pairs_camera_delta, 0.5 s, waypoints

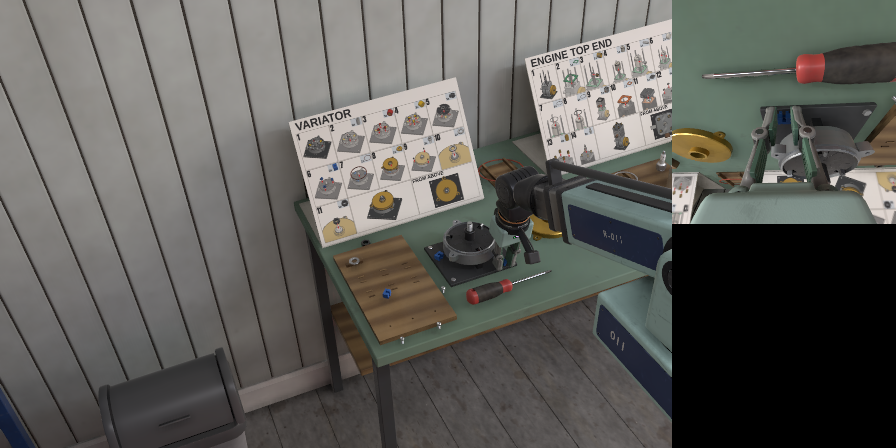R 363 78 1626, 4 65 76, -94 28 -19, 17. Base. Camera 1120, -11 -78 -62

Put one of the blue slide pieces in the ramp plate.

position x=-10 y=-39 z=-30 grip=-8 | base forward=+0 left=+0 turn_left=+0.0
